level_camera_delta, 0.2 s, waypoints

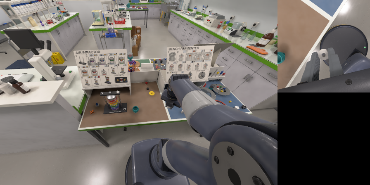R 188 487 313, 9 99 11, 83 -1 -55, 19. Base. Head -6 49. Camera 751, 0 75 66, 100 0 0

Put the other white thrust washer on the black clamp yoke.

R448499517500500501495 B500500500
